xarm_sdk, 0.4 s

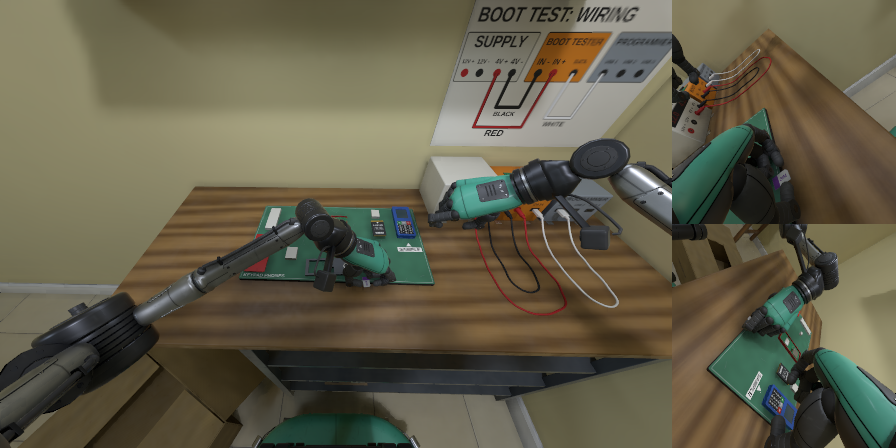R 483 -238 115, 34 2 -94, 2 100 3, 26, tips 17 18 107, 16 75 108, 6 43 74, -9 40 66, -21 39 60. L 412 -70 2, 0 -1 -100, -2 100 -1, 11, tips 17 -29 106, 18 -65 107, 6 -44 74, -10 -40 66, -22 -39 59. Base. Head 0 36. Camera 161 0 455, 70 0 -72, 0 -100 0
right.set_servo_cartesian([483.1, -238.0, 114.9, 178.2, 19.8, 178.2])
right.set_gripper_position(226)
right.move_thumb(16.8, 18.4, 106.9)
right.move_index(16.3, 74.6, 107.8)
right.move_middle(6.3, 43.3, 74.3)
right.move_ring(-9.5, 40.0, 66.0)
right.move_little(-21.0, 38.9, 59.7)
left.set_servo_cartesian([411.7, -69.8, 1.8, -179.5, 0.1, -179.1])
left.set_gripper_position(94)
left.move_thumb(17.5, -28.6, 106.3)
left.move_index(17.8, -64.7, 107.1)
left.move_middle(5.7, -43.6, 74.3)
left.move_ring(-9.9, -39.9, 66.2)
left.move_little(-21.6, -39.1, 59.3)
base.move(0.0, 0.0, 0.0)
head.move(0.0, 36.0)

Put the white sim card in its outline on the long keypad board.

right.set_servo_cartesian([483.4, -238.0, 114.6, 178.2, 19.8, 178.2])
right.move_thumb(16.0, 18.3, 106.9)
right.move_index(16.0, 74.6, 107.9)
right.move_little(-21.4, 39.7, 59.2)
left.set_servo_cartesian([410.1, -68.9, 0.9, -179.7, 0.0, -179.1])
left.move_thumb(17.3, -28.3, 106.6)
left.move_index(17.2, -64.3, 107.7)
left.move_middle(5.6, -43.6, 74.5)
left.move_ring(-9.9, -40.0, 65.9)
left.move_little(-21.5, -39.2, 59.2)
